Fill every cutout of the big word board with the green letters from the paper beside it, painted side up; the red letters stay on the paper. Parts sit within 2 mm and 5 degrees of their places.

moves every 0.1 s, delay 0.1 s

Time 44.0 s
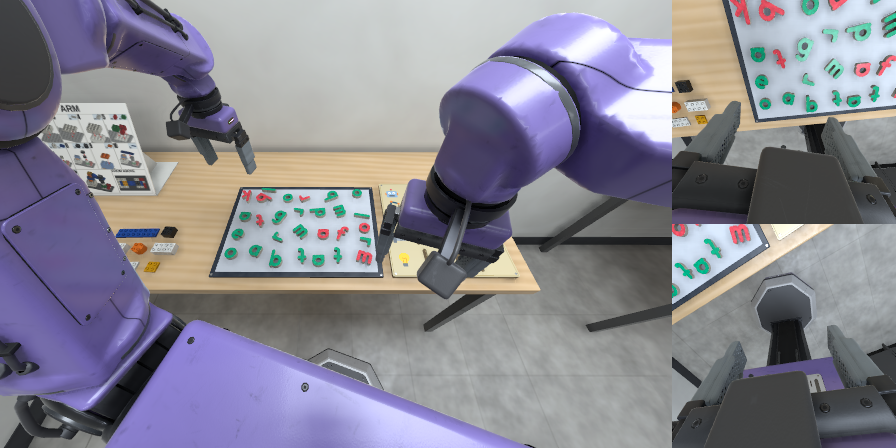C554 R534574283500600500595500468094e601513232 L445587353500600500595500468094e459505275

hold
B502500505
B507500519
B513500538
L498501502 B518501554
R498501503 B522501565
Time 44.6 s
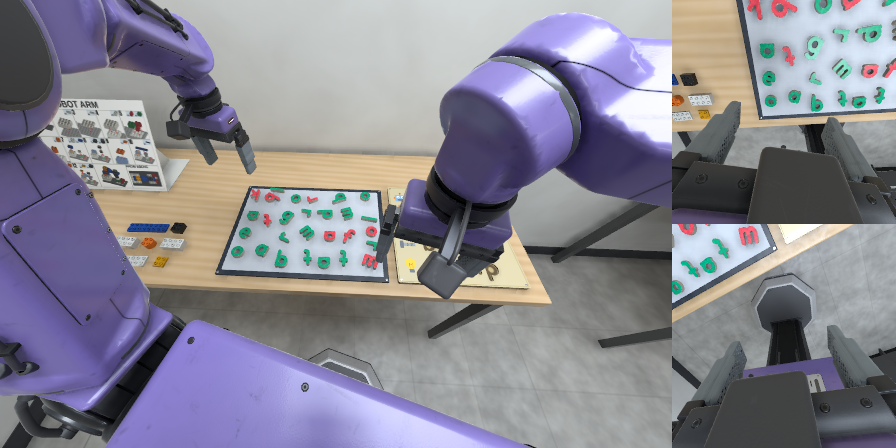C554 R534574283500600501595501468094e600513232 L445587354500600500595500468094e459505276

R498500502 L497501501 B524502568
B523501565
B520501556
B515501541
L501499498 B508500524
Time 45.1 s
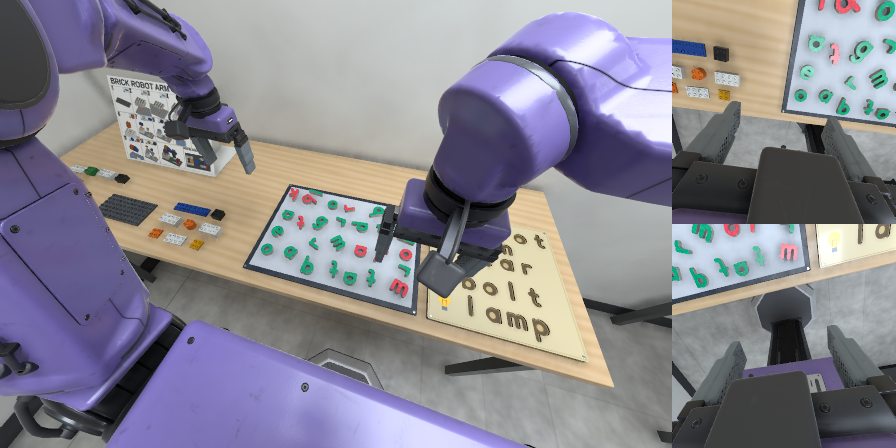C554 R534574283500600500595500468094e601513231 L445587353500600500595500468094e459505275

R501500498
L502499498
hold
hold
hold
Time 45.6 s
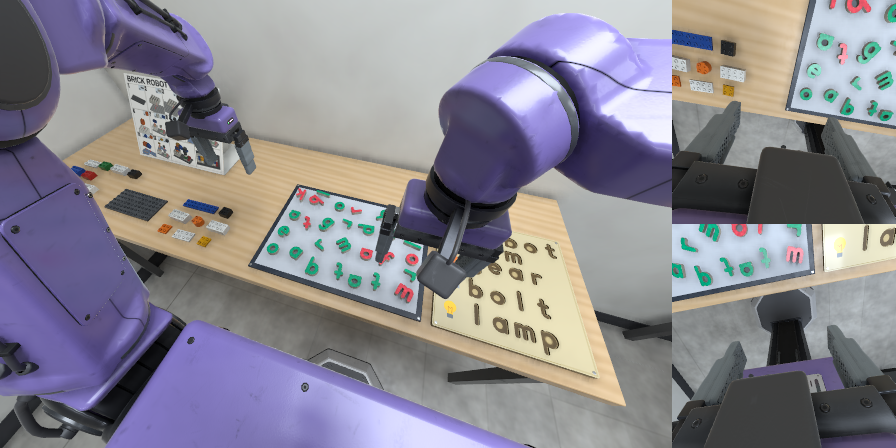C554 R534574283500600500595500468094e601513232 L445587353500600500595500468094e459505276

hold
hold
L501499499
hold
hold
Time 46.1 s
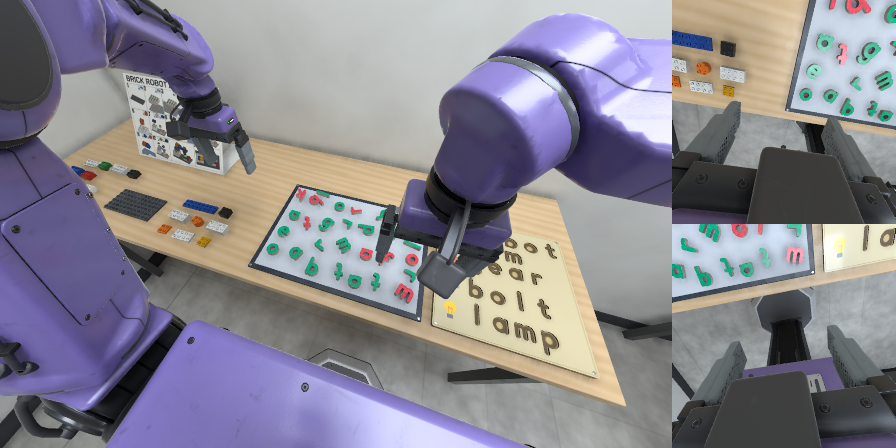C554 R534574283500600500595500468094e601513232 L445587353500600500595500468094e459505275

hold
hold
L499500499
L495500498500496500500
L489500496500492500500
L480500492500485500500
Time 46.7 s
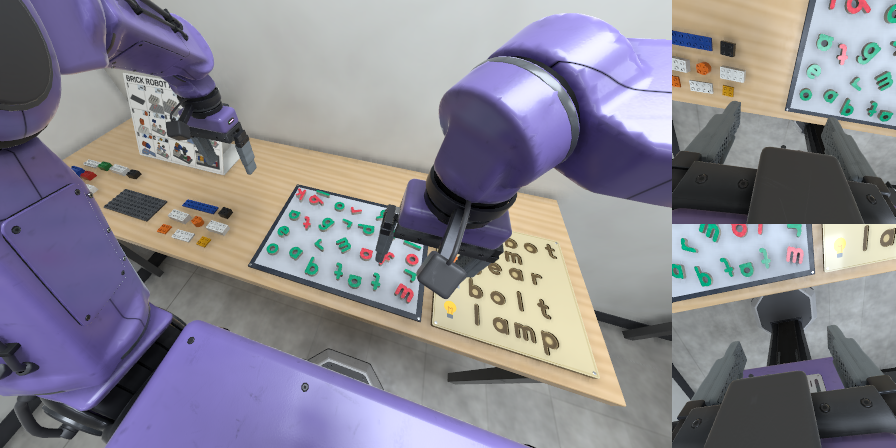C554 R534574283500600500595500468094e601513232 L445587353500600500595500470094e459505275

L472500489500480500500
L464500485500474500500
L459499483500470500500
L458500482500469500500e508502501
L461500484500471500500e511503504
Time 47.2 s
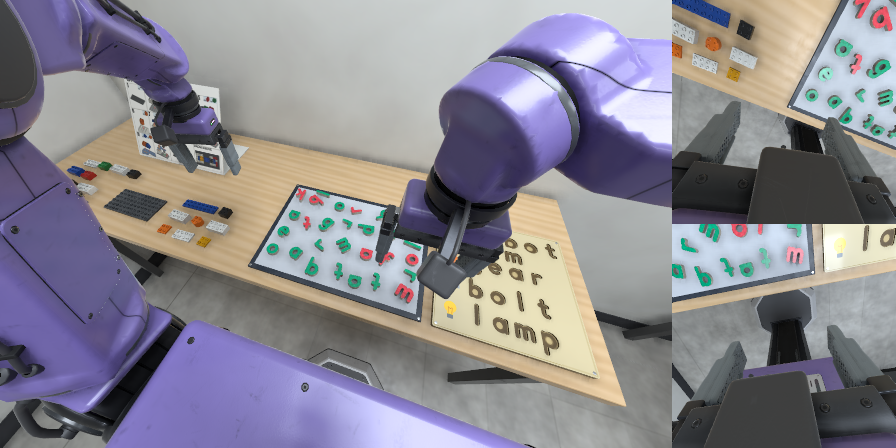C554 R534574283500600500595500468094e601513232 L433587349500600500600500499094e458504274

L468500487500476501500
L476499490500482501500
L485499494500489501500
hold
hold
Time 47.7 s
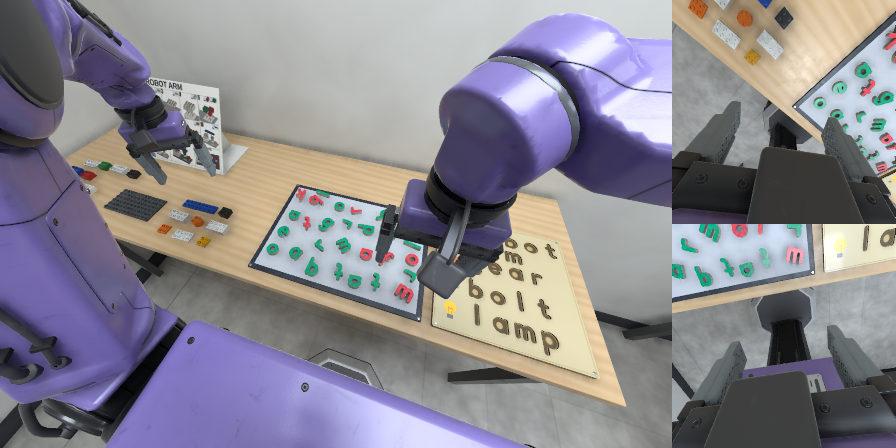C554 R534574283500600500595500468094e601513232 L422587344500600500597500526094e461505275

hold
hold
hold
R500500501
R501501503502502499500
R502502508503504499500
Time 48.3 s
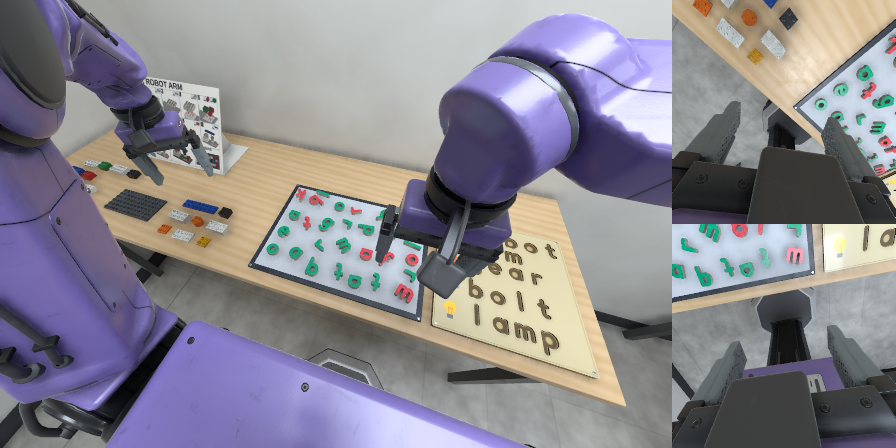C554 R534574283500600500595500468094e601513232 L422587344500600500596500527094e461505275

R503504512505507498500
R504506518508509498500
R505507523510512498500e498500503
R507507528513514498500e498500504
R508507533515516498500e497500505
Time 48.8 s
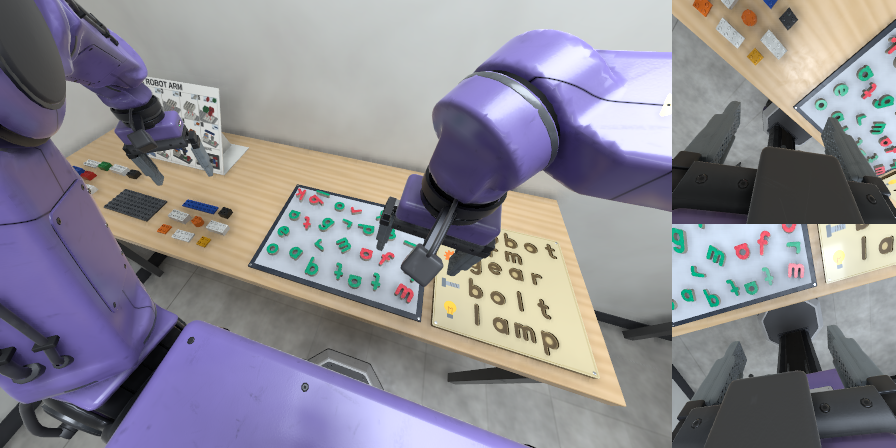C554 R536576290503599510590501456094e600512233 L422587344500600500596500527094e461505275

R508508537517517498500e495499505
R508508541519519499500e494498505
R508507544522520501500e493498505
R507505547524521503500e493498505
R506503549526520505500
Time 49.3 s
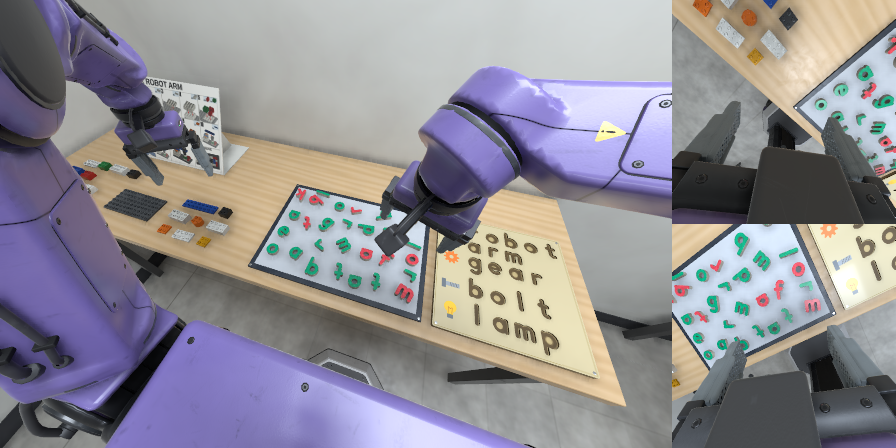C554 R539579305510594533576514437094e597512235 L422587344500600500596500527094e461505275

R505501550527520507500
R502500550527518510500
R499499549527517512500
R494498547527514515500e490498508
R491498544526512518500e489497507
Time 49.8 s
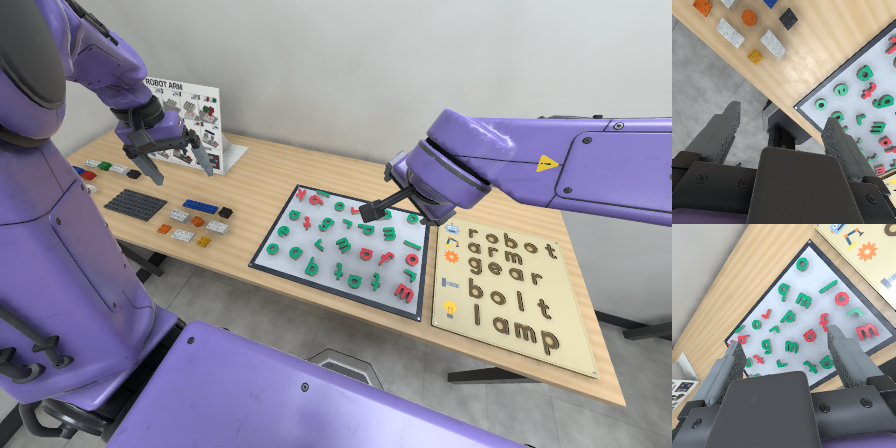C554 R540579324511579560556545430094e594511238 L422587344500600500596500527094e461505275

R486499540524509521500e488497507
R482501535521505523500e488498507
R477504529518502525500e488498507
R474507523514499527500e488499508
R471511516509497528500e488499508
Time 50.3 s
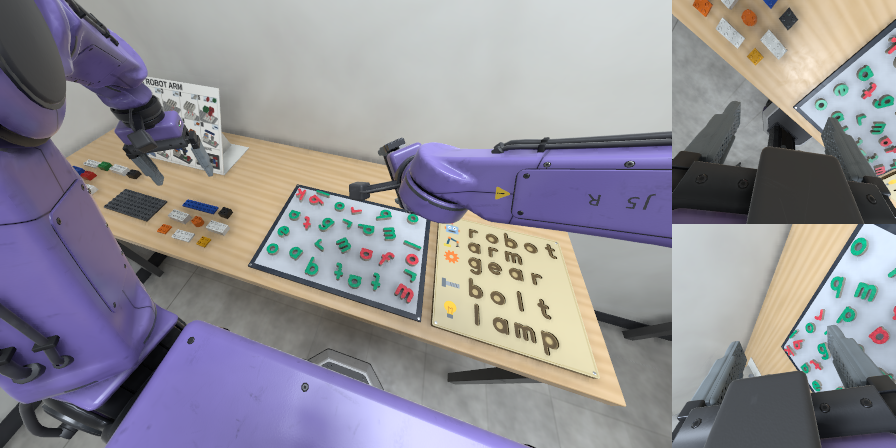C554 R534580338497561579533576444094e589510241 L422587344500600500596500527094e461505275

R470516509503495528500e489500508
R471522501497494527500e489500509
R473527495492493526500e490501509
R476532489487493525500e492502510
R480536485482494523500e493503510
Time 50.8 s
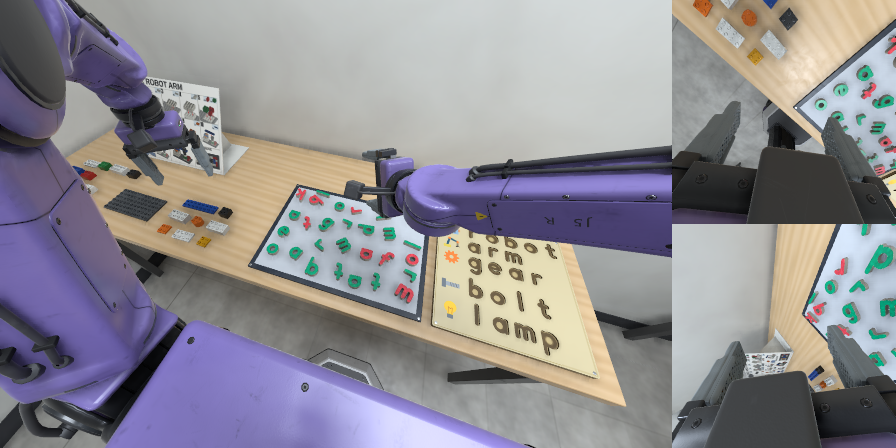C554 R523588339471556577508582444094e585510244 L422587344500600500596500527094e461505275

R486539481477496520500e494504511
R492541478474498517500e495504511
R498542475472500513500
R505543473470502510500e497505511
R512543473469505506500e498506511
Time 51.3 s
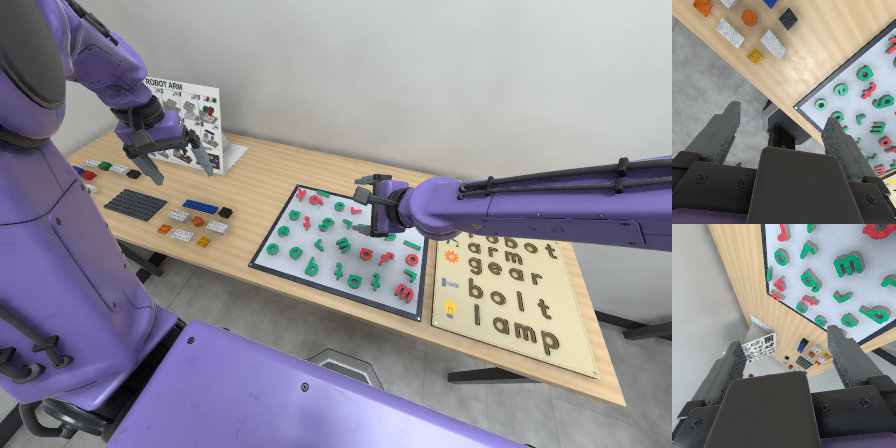C554 R519603331454569556493560421094e583512249 L422587344500600500596500527094e461505275

R518543473469507503500e498506511
R525542474469510499500e498506511
R530540474470512495500e498506510
R534537475472513492500e499506510
R538534476474514490500e499506509
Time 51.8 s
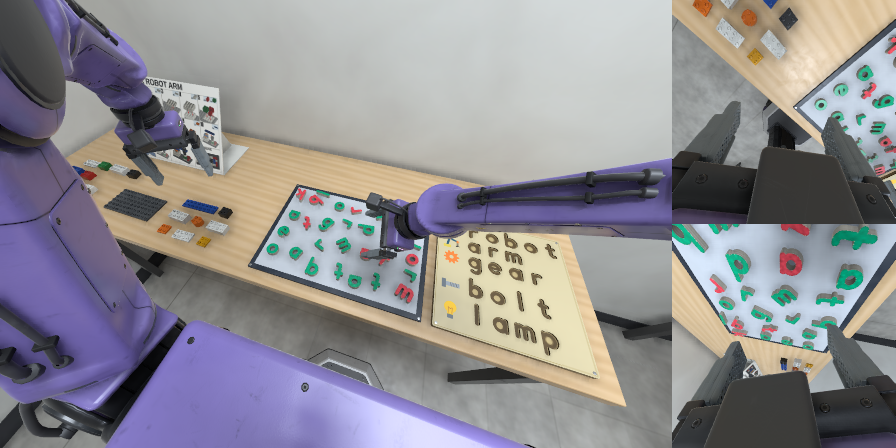C554 R528619321459586530482525405094e583514253 L422587344500600500596500527094e461505275

R540531479477515488500e499505509 L500500499
R541527481480515487500e498505508
R541524483483515486500e498504507
R540521485485515485500e498504507 L500500500
R538517487487514485500e498504506
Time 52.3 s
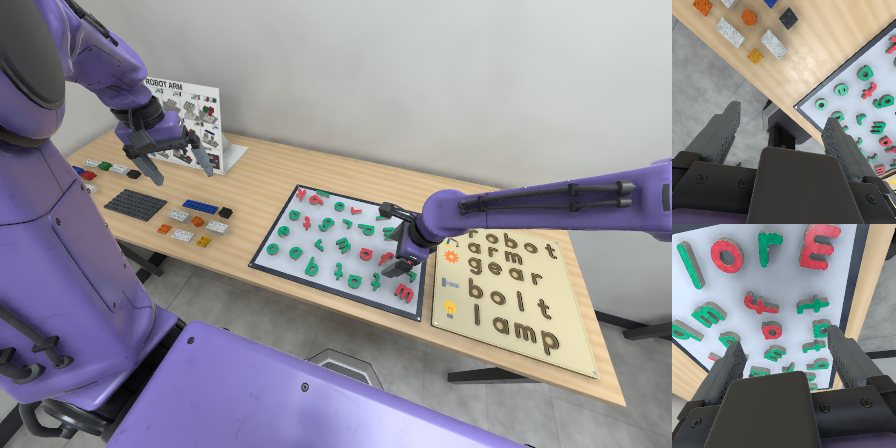C554 R543630314478597511466503406094e583516256 L422587344500600500596500527094e461505275

R535514489490513486500e498504506
R532511491492511487500e498503505
R528509492494510489500e498502504
R523506494495508490500e498502503
R518505495496506492500e499502503
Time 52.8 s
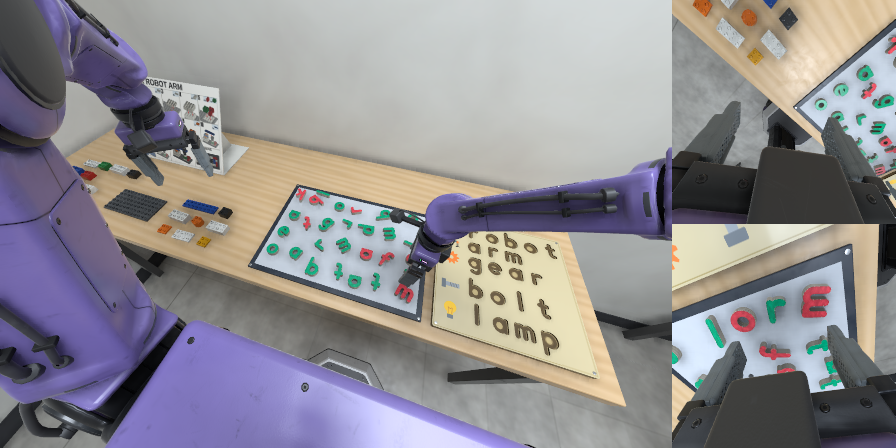C554 R556634310496600502451499413094e583518258 L422587344500600500596500527094e461505275

R513503497497504494500e499502502
R508502498e499501501
Re499500500
R502500500500501499500
hold
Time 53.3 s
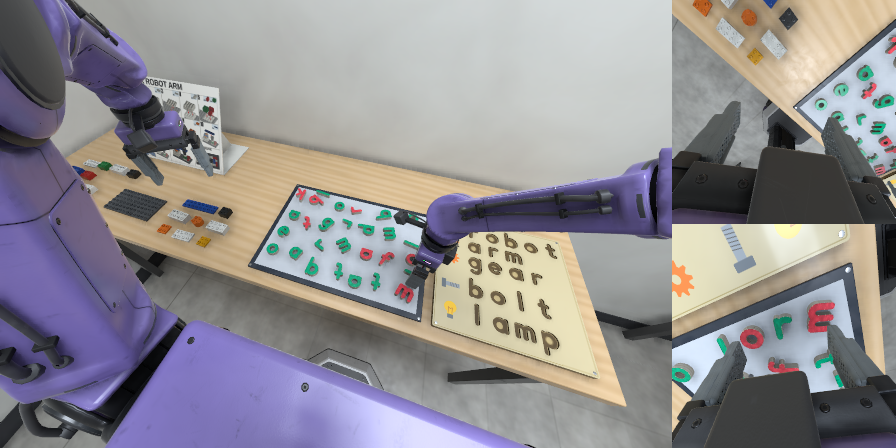C554 R559635309500600500449500414094e582518258 L422587344500600500596500527094e461505275

hold
hold
R499517500500500500460e490505510
R499532500500500500460e481511519
R499533499500500500460e480511520
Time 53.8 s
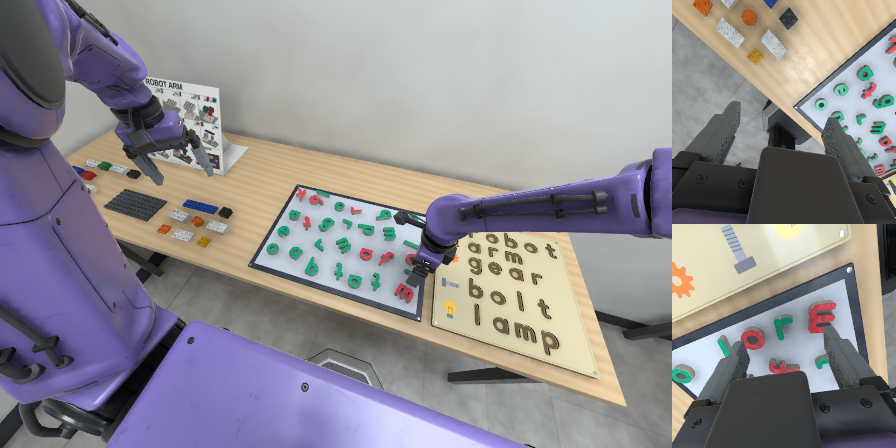C554 R558640309500600500448500414046e580519260 L422587344500600500596500527094e461505275

R500522500501500500480e487507512
Re494502505
hold
hold
hold
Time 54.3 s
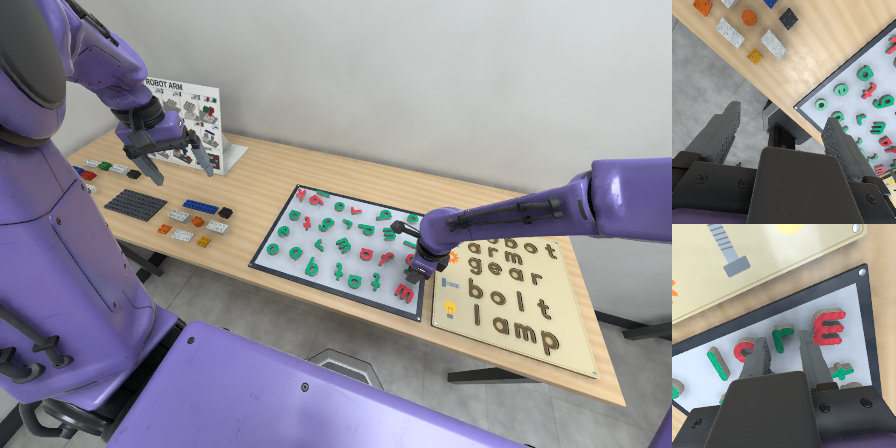C554 R558644309500600501448501414035e577521264 L422587344500600500596500527094e461505275

hold
hold
R500509500e494505505
R501518499499499500500e490509510
R501520499e489510512
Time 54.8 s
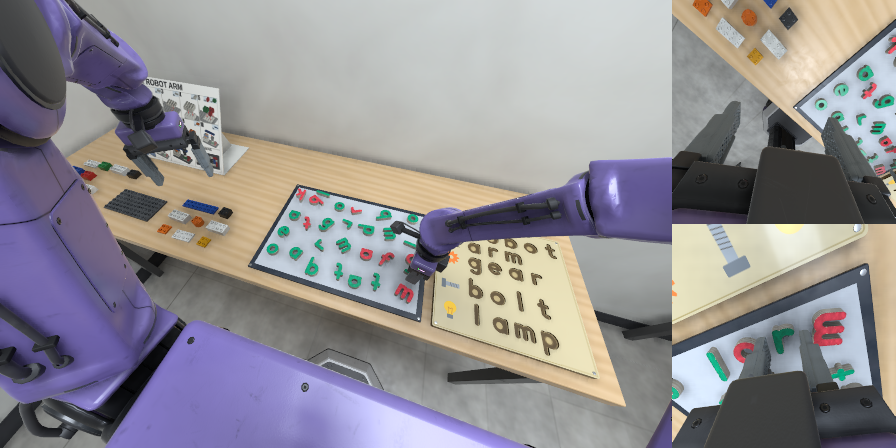C554 R558646309500600500448500414035e576522265 L422587344500600500596500527094e461505275

R501515500e492508509
hold
R500503500501500500488
hold
hold
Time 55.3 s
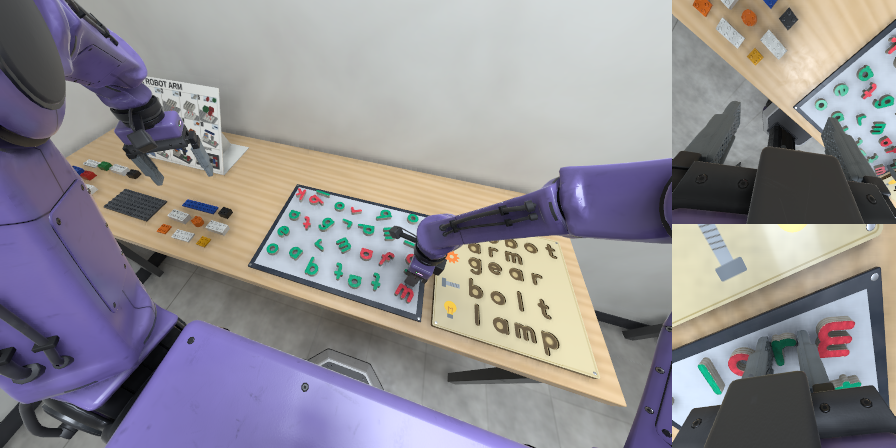C554 R559650309500600500449500414026e573524267 L422587344500600500596500527094e461505275

hold
R500499500
R500493500
R501486500500499500500
R504483502500496500500
R508484505500492500500
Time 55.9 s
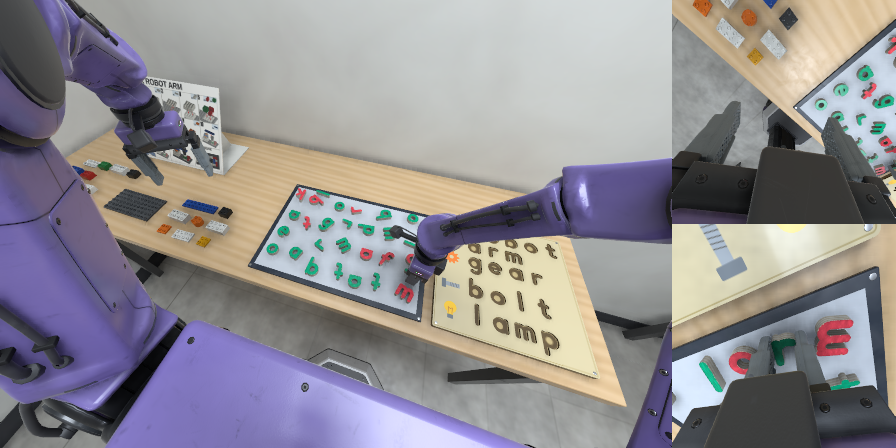C554 R559647309500600500449500414026e574522265 L422587344500600500596500527094e461505275

R515485510499485500500
R522486515500479500500
R530487520500472500500
R535490523500468500500
R539493526500465500500e545519499
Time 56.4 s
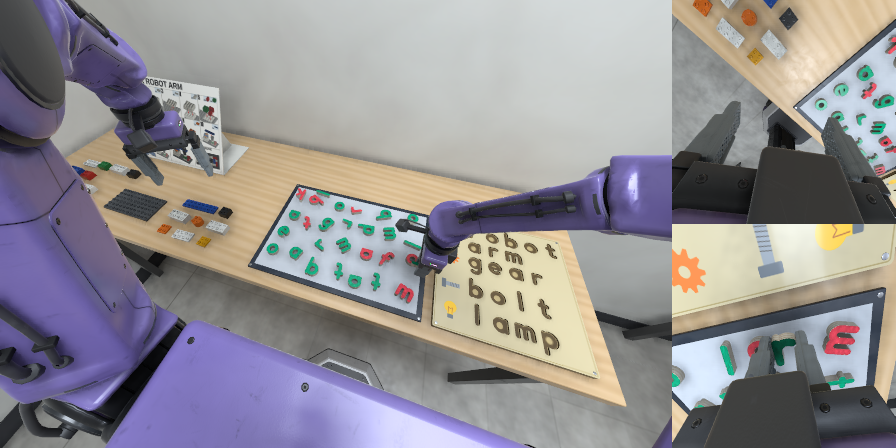C554 R566642314500600500471500404026e584522263 L422587344500600500596500527094e461505275

R541496527500465500500
R542498528500464500500
R542499528500464500500
R542500528500464500500
R542500527500464499500
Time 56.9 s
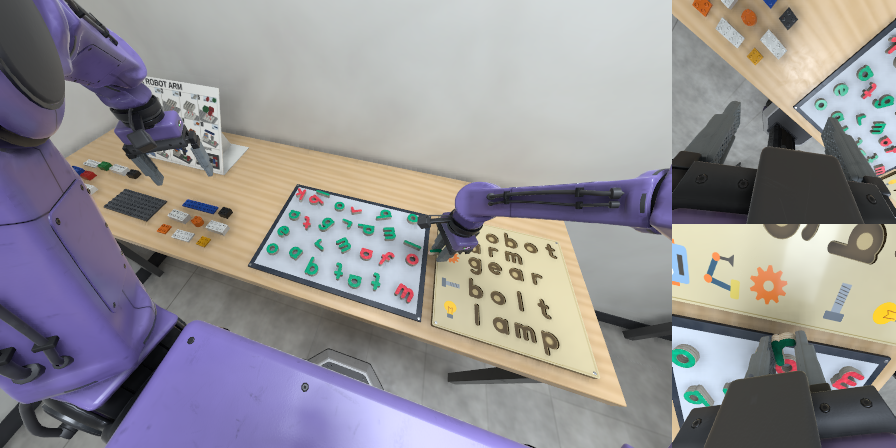C554 R581640324499600500518500402026e600532262 L422587344500600500596500527094e461505275

R542500527501464499500e528530502
R542500527501464500500
R542501527500465500500
R543501527500465500500
R542502527500464499500
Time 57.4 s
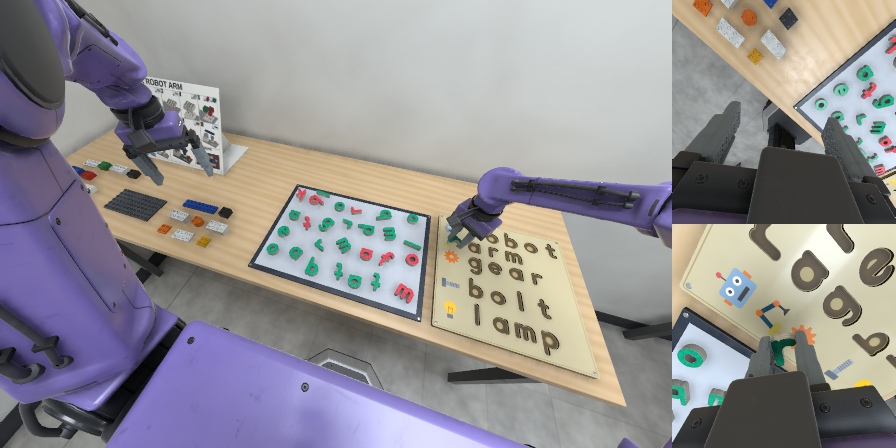C554 R597640334499600500561500421026e609543264 L422587344500600500596500527094e461505275

R541502527501464500500
R538503526501466500500
R535503523501469500500
R529504518501475499500
R522504514500481499500
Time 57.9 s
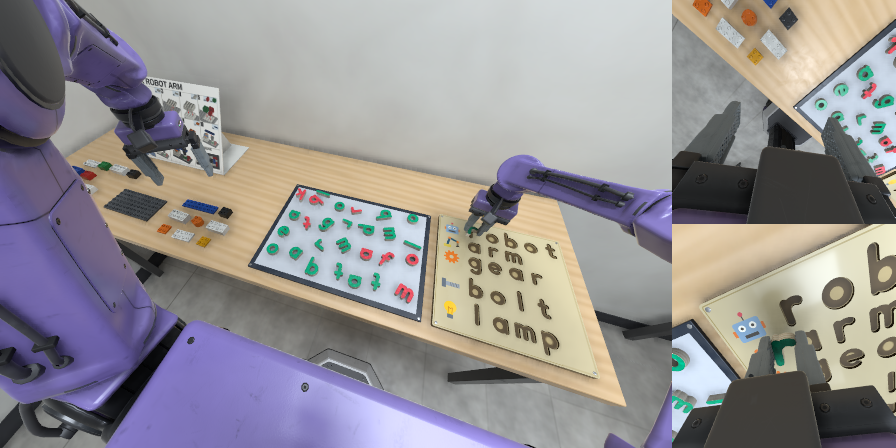C554 R612641344499600500590501456026e611555267 L422587344500600500596500527094e461505275

hold
R506501505500494500500
R502500502
hold
hold
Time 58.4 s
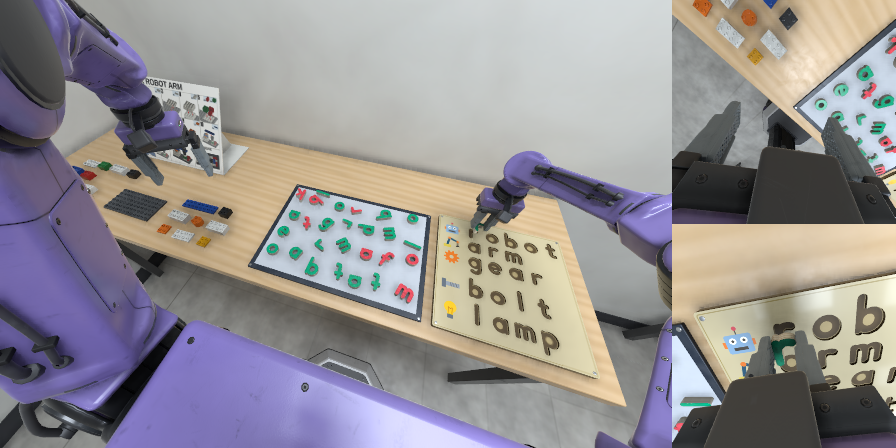C554 R617642347500600500595500468026e611558268 L422587344500600500596500527094e461505275

hold
R500507500500501499492e502506500
R500514499e502509501
R500518499
R500517500501500500504
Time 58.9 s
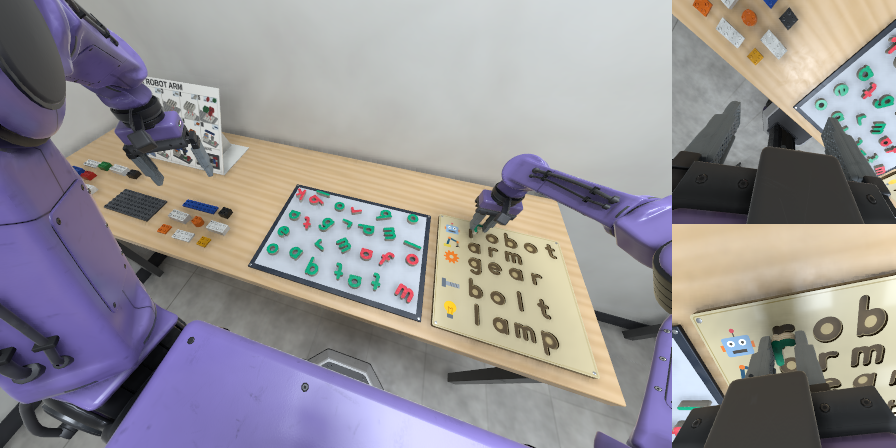C554 R617646346500600500595500467026e611560269 L422587344500600500596500527094e461505275

R500515500
R500513500
hold
R500506500
hold
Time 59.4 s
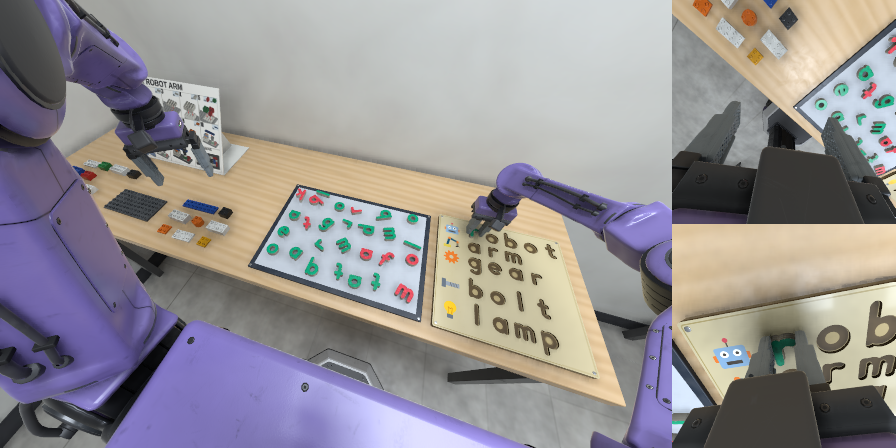C554 R617650347500600500595500468026e611562269 L422587344500600500596500527094e461505275

hold
hold
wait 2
R500502500500500500514
R500502500500500500506
hold
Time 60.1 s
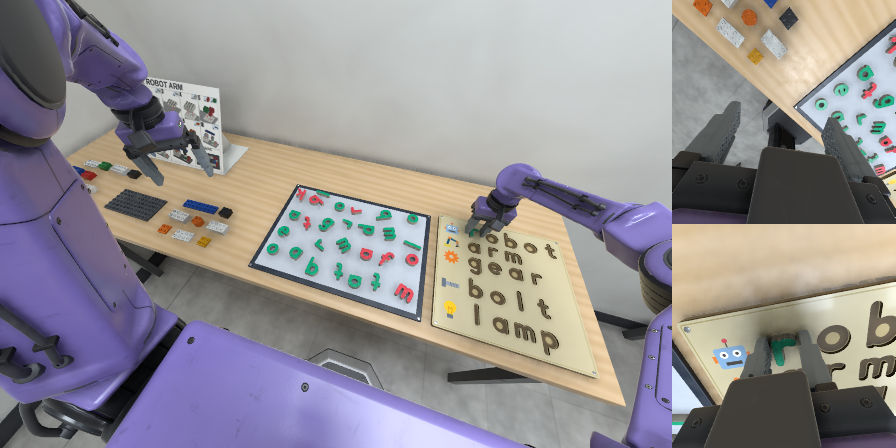C554 R617650347500600500595500468038e611562269 L422587344500600500596500527094e461505275

hold
R500495500
R500487500
R498481501500498500500
R494482501500495500500
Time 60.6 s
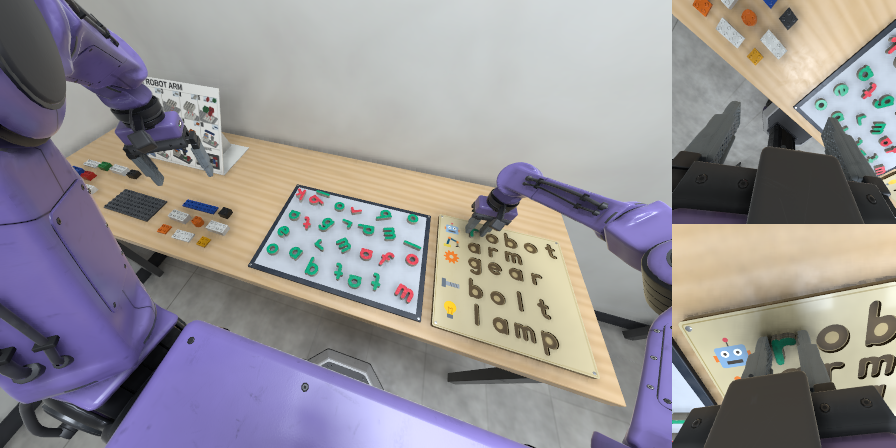C554 R617648347500600500595500468032e611561269 L422587344500600500596500527094e461505275

R487485503500489500500
R479487505499481500500
R471488508499474500500
R464489510500469500500
R460491511500466500512
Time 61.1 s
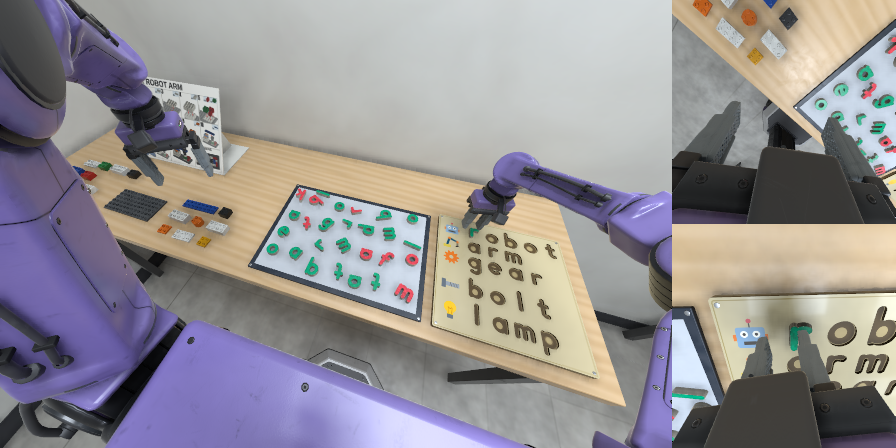C554 R609642349500600500600500492032e609558270 L422587344500600500596500527094e461505275

R457494511500464500500e488504510
R456496511500463500500
R455498511500463500500
R455499511500463500500
R455499512500463500500
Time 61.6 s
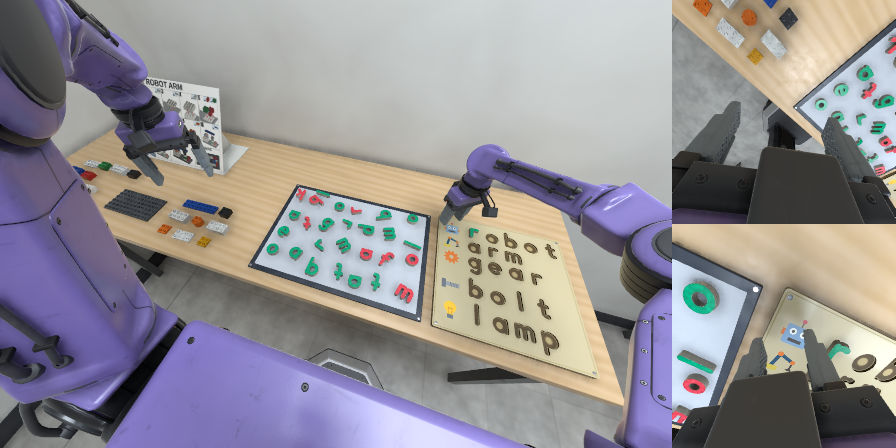C554 R592641353500600500592500539044e603560274 L422587344500600500596500527094e461505275

R454500512500463500500
R454500512500463500500
R454500512500463501500
R455500511500463500500e476512513
R455501511500463500500e474514513
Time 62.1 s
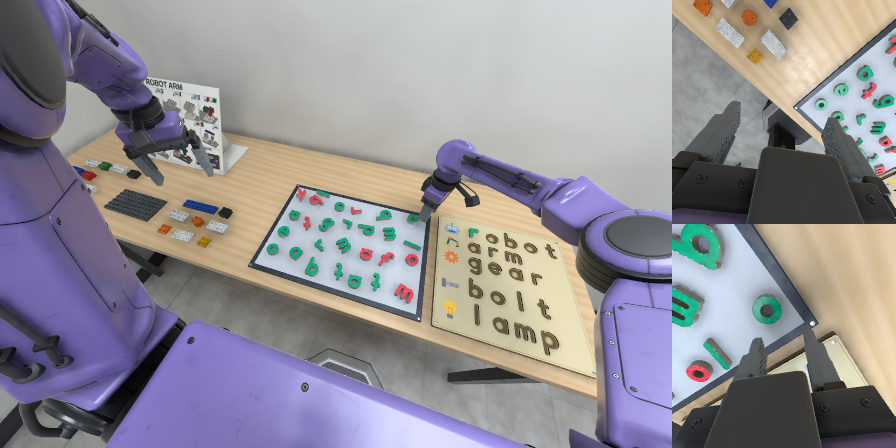C554 R575641358500600500563500578044e594563280 L422587344500600500596500527094e461505275

R455502511501463500500e473514513
R455503512500463500500e469515511
R455504512500463500500e466516511
R457506511500464500500e465518510 Le500500501
R460509510500467500500
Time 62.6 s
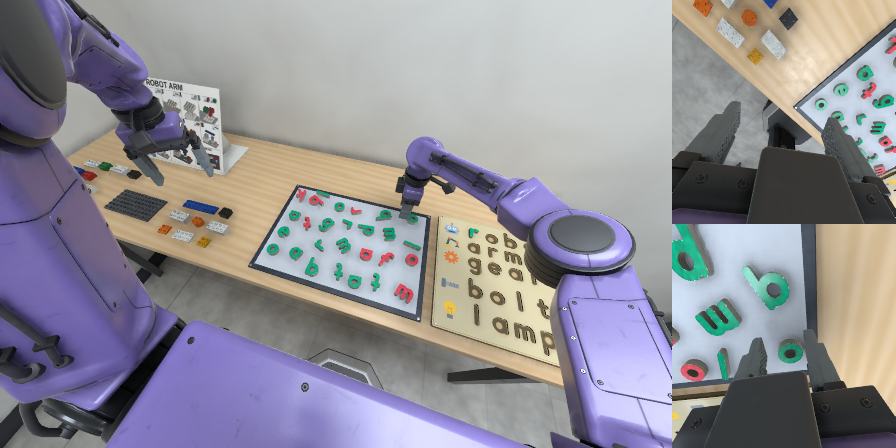C554 R558642363500600499518500598044e582570285 L422588344500600500596500527094e461505275

R467511508501472500500
R475510506501478500500
R483508504501485501500
R491505502500491501500
hold
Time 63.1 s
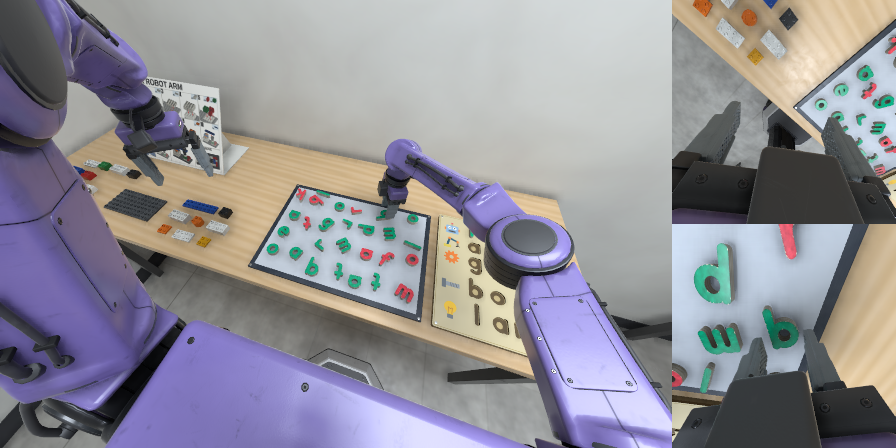C554 R548645365500600500488500599044e573574287 L422587344500600500596500527094e461505275

hold
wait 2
R499507500
R499514500
R499516500
R500512500
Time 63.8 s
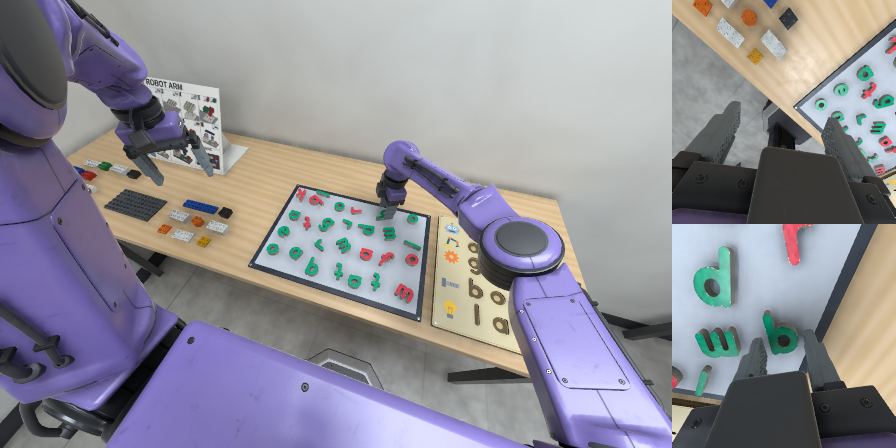C554 R548648365500600500488500599044e571576287 L422587344500600500596500527094e461505275

R500507500
R500503500501500499487
hold
hold
R500500500500500500500
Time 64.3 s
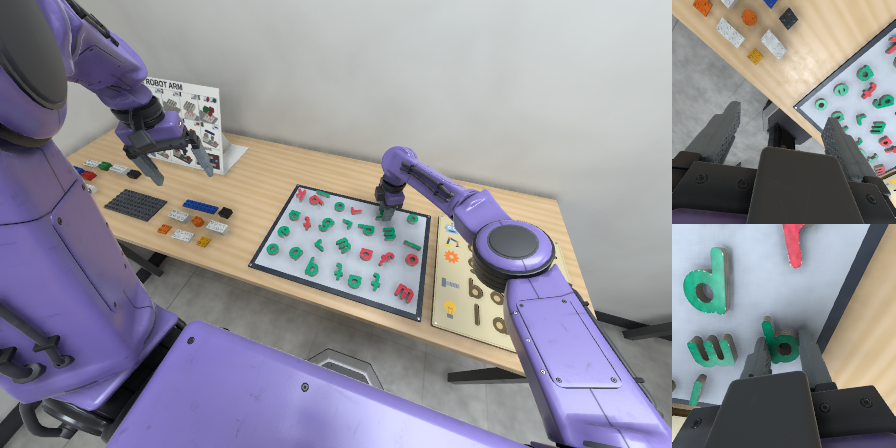C554 R548650365500600500488500599034e571577287 L422587344500600500596500527094e461505275

R501498500
R500492500
R501485499
R505482498500504500500
R512482496500508500500
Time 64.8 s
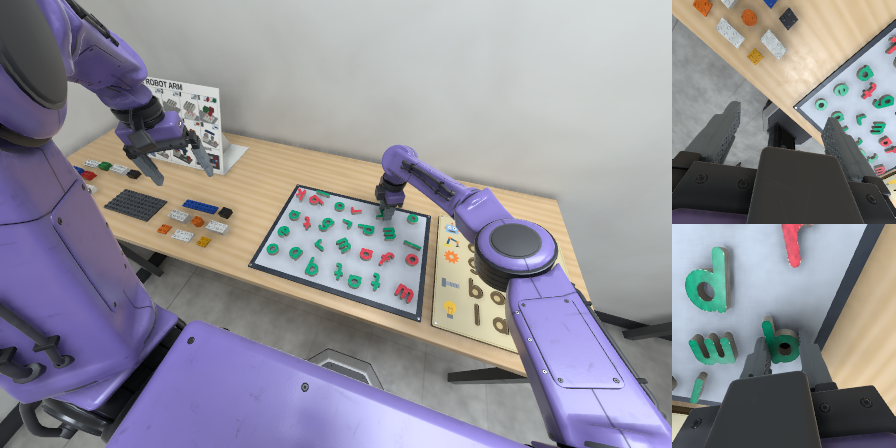C554 R548648365500600500488500599034e572575287 L422587344500600500596500527094e461505275

R523484493500516500500
R534485490500522500500
R545487486500529500500e545480489
R553490484499533501500
R558494482499535501500
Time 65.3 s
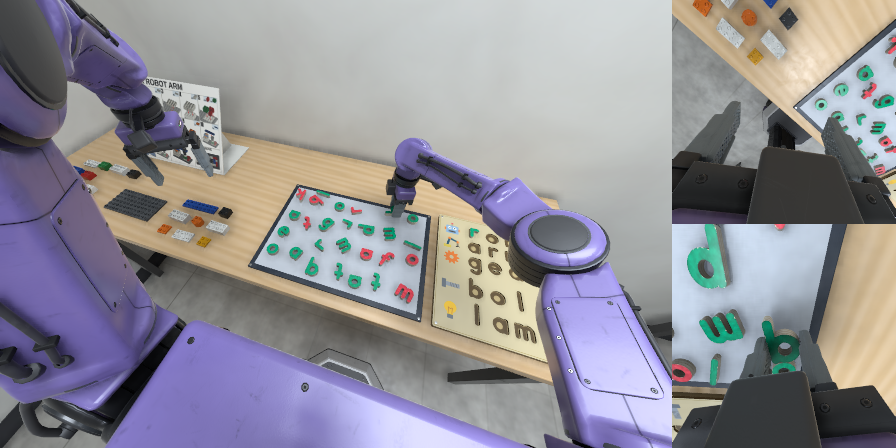C554 R559642362501600501512499599034e586567283 L422587344500600500596500527094e461505275

R561496482499536501500
R561498481500537500500
R562499481500537500500e538488480
R561500481499537500500e535491478
R562499481499537500500
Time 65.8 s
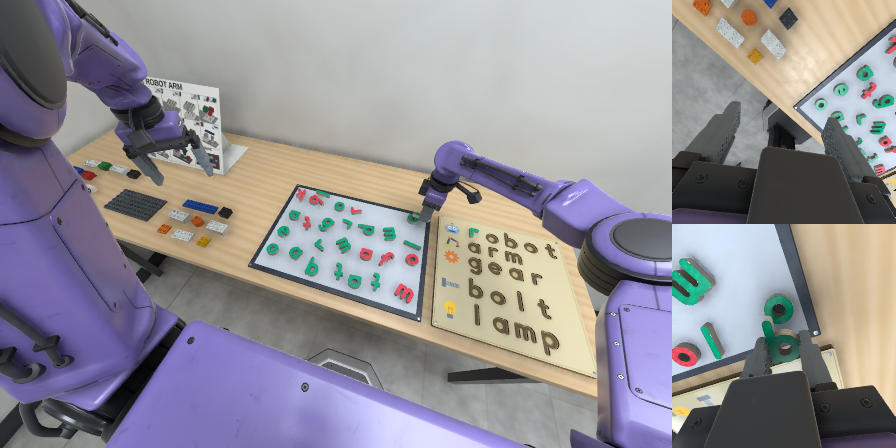C554 R581640355500600501557499582034e602561276 L422587344500600500596500527094e461505275

R561500481499537500500
R561500482500537500500
R561500482500537500500
R561500482500537500500e523497480
R561500481500537500500e522499480
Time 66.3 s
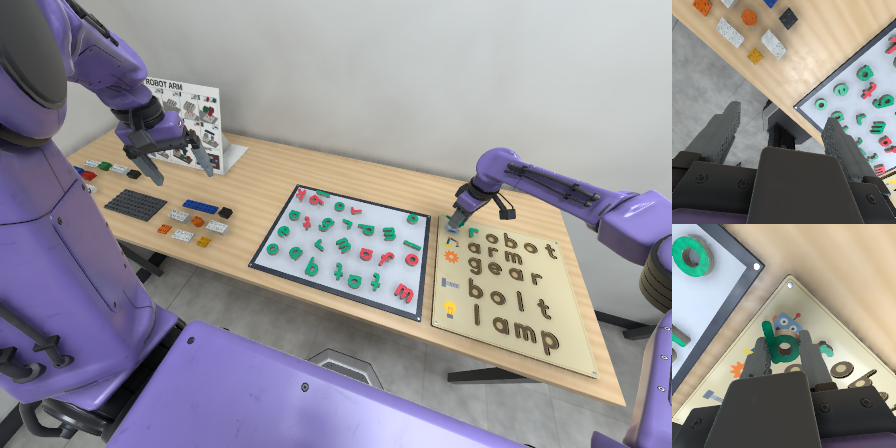C554 R605640348500600500589500545034e612558268 L422587344500600500596500527094e461505275

R562500481500537500500
R562501481500537500500
R561502482499537500500
R557504483499535500500
R551506485499531500500
